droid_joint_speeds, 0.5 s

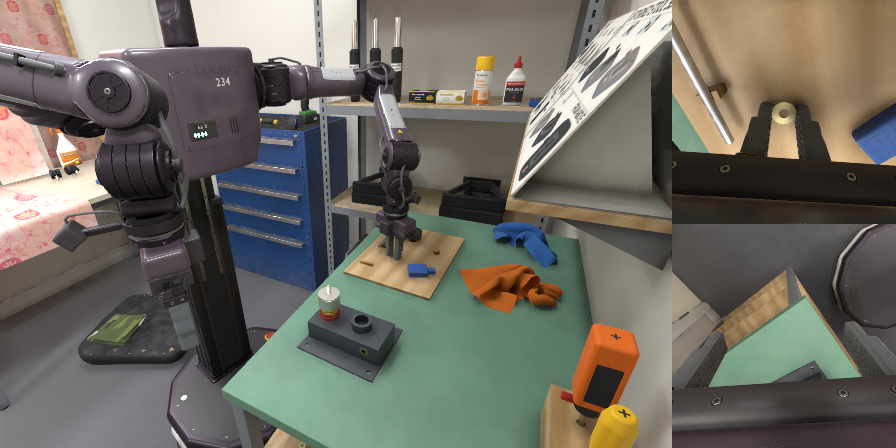R joints 125 54 -129 111 -74 15 -109, 450 -275 220, 0 0 -100, -95 31 0, 110. L joints 90 61 -124 102 -57 -7 28, 414 324 20, 0 0 -100, 98 -19 0, 21. Torso joints 733. Camera 873 -403 534, -61 66 -44, 74 67 -4

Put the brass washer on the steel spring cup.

[0.00, 0.00, 0.00, -0.01, 0.00, 0.00, 0.00, 0.00, 0.17, -0.04, 0.17, 0.23, -0.32, 0.05, 0.28, 1.00, 0.000]
